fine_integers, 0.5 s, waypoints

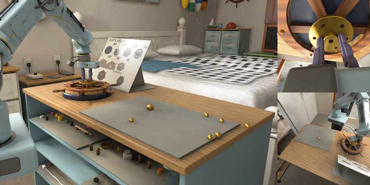R 510 423 82, 0 -1 -100, 65 -76 1, 27. Base. Camera 95 -767 332, 51 82 -25, 85 -53 1
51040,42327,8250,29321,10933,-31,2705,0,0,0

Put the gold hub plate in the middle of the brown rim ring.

51041,42295,6720,29316,10913,-25,22,10,4,-3
